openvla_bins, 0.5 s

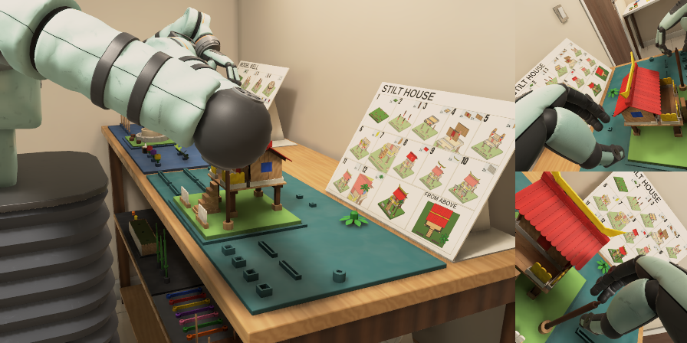R -56 -27 885, 2 95 30, 91 -14 38, 23, tips 13 22 105, 20 57 105, 6 57 105. L -88 -181 1139, -6 100 -3, -88 -4 47, 30, tips 12 -18 105, 18 -61 105, 4 -60 106. Base. Camera 388, 0 -96 -28

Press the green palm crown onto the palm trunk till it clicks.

129 115 124 128 128 128 76 128 128 128 128 128 128 128 128 128 128 128 128 128 128 128 95 128 128 128 128 128 128 128 128 128 128 128 128
